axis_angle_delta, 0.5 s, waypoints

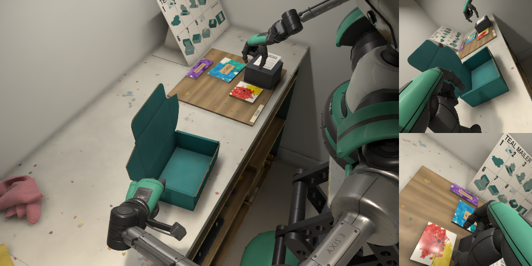R 341 -473 153, 2 0 -100, 93 -37 2, 28, tips 15 17 125, 15 76 125, 6 44 75, -10 40 66, -22 39 60. L 455 213 151, 4 -32 -95, -7 95 -32, 45, tips 15 -6 122, 15 -88 122, 6 -44 74, -10 -40 66, -22 -39 60. Base. Camera 230 690 906, 18 -69 -70, -96 -28 2

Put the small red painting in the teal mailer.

right position: 0.0 0.0 0.0; gripper: 2.9; thumb: 0.0 0.0 0.0; index: 0.0 0.0 0.0; middle: 0.0 0.0 0.1; ring: 0.0 0.1 0.0; little: 0.0 0.0 0.0
left position: 0.0 0.0 0.0; rotation: 0.28 -0.93 -0.26 0.3; gripper: 4.5; thumb: 0.0 0.0 -0.1; index: 0.0 0.0 0.0; middle: 0.1 0.0 0.0; ring: 0.0 0.1 0.0; little: 0.0 0.0 0.0
base: -4.4 -2.9 5.0
